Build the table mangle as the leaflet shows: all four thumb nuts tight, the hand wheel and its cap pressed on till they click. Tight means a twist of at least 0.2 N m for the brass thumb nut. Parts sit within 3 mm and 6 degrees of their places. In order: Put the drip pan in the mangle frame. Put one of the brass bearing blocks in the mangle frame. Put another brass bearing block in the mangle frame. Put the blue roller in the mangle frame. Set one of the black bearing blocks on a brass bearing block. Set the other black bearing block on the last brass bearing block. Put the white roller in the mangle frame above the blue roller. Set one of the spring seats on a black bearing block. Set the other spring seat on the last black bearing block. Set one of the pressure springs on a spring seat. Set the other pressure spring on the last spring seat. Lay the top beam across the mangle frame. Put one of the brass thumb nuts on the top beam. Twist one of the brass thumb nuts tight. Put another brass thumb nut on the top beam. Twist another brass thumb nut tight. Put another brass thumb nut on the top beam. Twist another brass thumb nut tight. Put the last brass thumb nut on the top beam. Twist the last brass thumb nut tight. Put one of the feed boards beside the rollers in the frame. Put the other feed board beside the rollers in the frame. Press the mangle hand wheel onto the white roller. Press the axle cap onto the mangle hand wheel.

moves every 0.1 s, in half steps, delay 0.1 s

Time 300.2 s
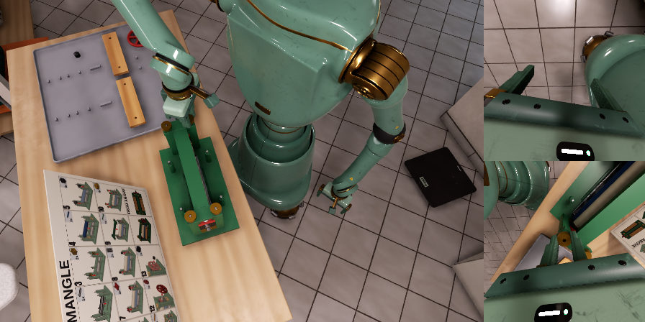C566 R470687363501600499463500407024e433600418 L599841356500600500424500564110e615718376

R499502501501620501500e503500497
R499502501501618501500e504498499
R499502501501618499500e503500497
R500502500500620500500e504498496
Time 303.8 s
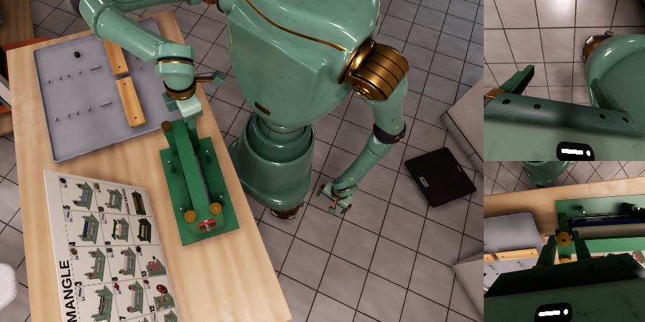C566 R470687363499600499555499416033e417638413 L599841356500600500424500564110e616718376

R500500500501382501500
R501500501501382501500e505552487
R503500500501382501500
R501500499500406500467e503522494
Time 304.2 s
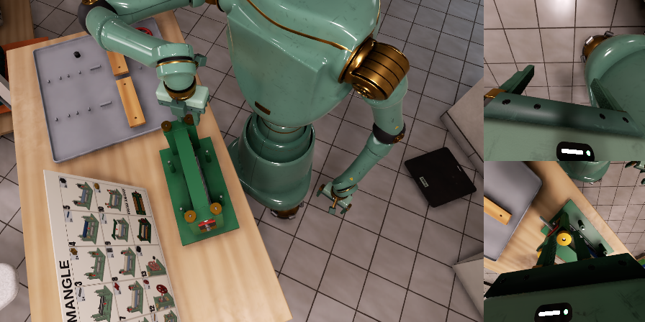C566 R469686363499600499599501487033e418649411 L599841356500600500424500564110e615718376

R500500500500452500500
hold
hold
R500500503500528500500
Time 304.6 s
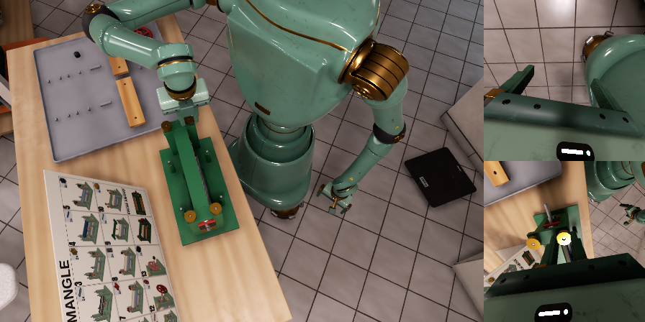C566 R470687363499600499596501529024e418652410 L599841356500600500424500564110e615718376

R500500503500574500500
R500500503500610500500
R501500504500624500500e497454508
R503500503500626500500
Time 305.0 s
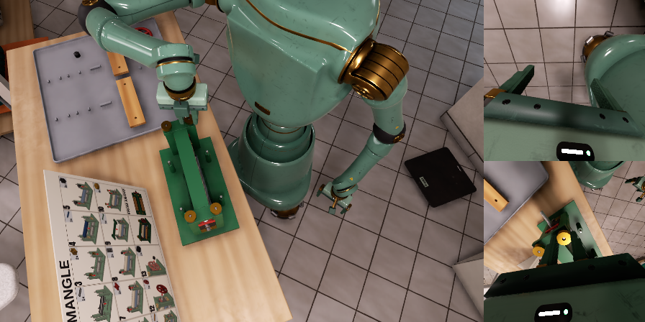C566 R469687363499600499599501486024e418646411 L599841356500600500424500564110e615718376

R503500503499624499500
R504500502499624499500
R504500502499624499500
R506500500499626499500
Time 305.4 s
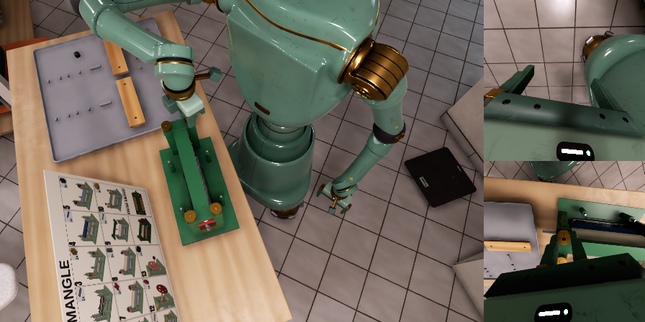C566 R469687363498600499552500414024e418636413 L599841356500600500424500564110e615718376

R506500500499626499500
R507500499499626499500
R506500497497624500500
R506500497496624498500
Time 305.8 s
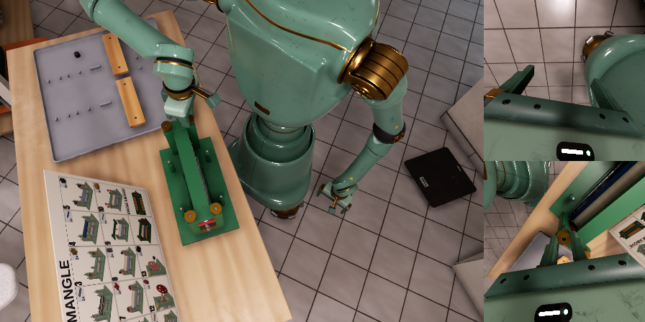C566 R469687364499600500466500406024e420625415 L599841357500600500424500564110e615718376

R504500496496626498500
R504500496497626500500
R503500494497624500500
R503500494497626500500
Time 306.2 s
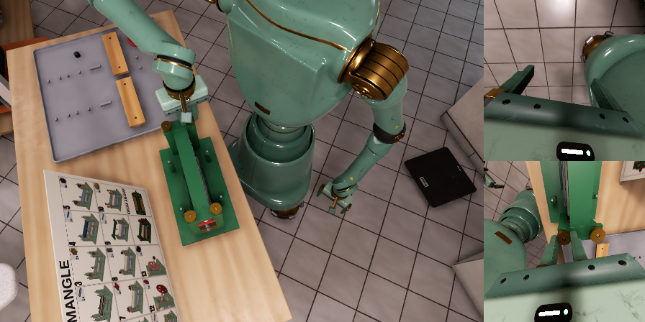C566 R469687364499600500406499466024e424615417 L599841357500600500424500564110e616718376

R502500493497626500500
R500500494497626500500
R499500493496626501500
R497500494497626503500e532460502
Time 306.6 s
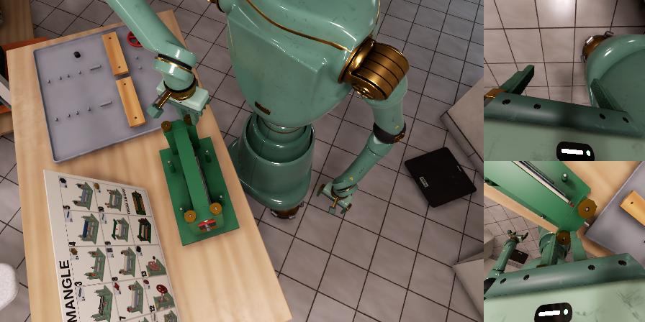C566 R470687364500600500409500542024e430604417 L599841357500600500424500564110e616718376

R497500494497624503500e520478501
R496500496497624500500e517482500
R496500496497626500500
R494500497497600503500
